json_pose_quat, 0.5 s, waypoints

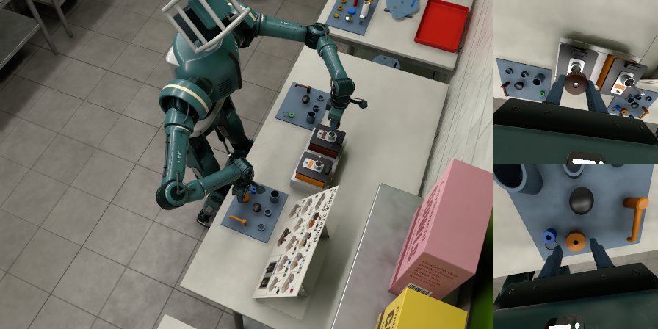R 288 -272 50, 0 0 -100, 1 -100 0, 52. L 528 71 231, 0 0 -100, 0 -100 0, 39. Base. Camera 664 -1018 1679, -22 46 -86, 91 41 -2
{"right": {"position": [0.288, -0.272, 0.050], "rotation": [0.001, -1.000, -0.005, 0.002], "gripper": 0.052}, "left": {"position": [0.528, 0.071, 0.231], "rotation": [0.001, 1.000, 0.000, 0.000], "gripper": 0.039}, "base": [0.000, 0.000, 0.000]}

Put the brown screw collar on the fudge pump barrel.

{"right": {"position": [0.290, -0.272, 0.039]}, "left": {"position": [0.526, 0.070, 0.218], "rotation": [0.002, 1.000, 0.000, -0.001], "gripper": 0.029}}
